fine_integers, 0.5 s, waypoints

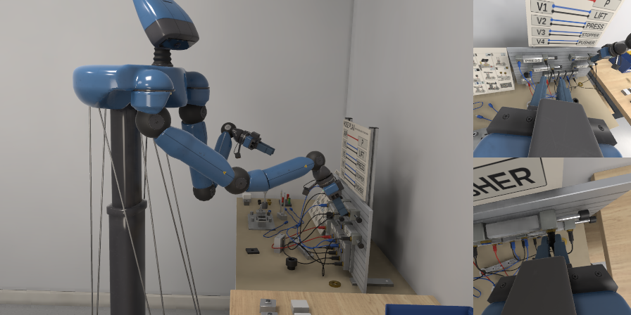R 699 134 288, 51 11 -86, 21 -98 0, 14. L 371 466 449, 92 -13 -37, -14 -99 -1, 24. Base. Camera 651 -1666 785, -20 97 -17, 98 21 3
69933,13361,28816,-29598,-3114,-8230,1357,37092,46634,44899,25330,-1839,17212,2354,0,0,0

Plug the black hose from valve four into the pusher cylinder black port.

70102,13305,28863,-29409,-3066,-8691,0,37632,46740,44681,25361,-1826,17145,2354,88,21,0
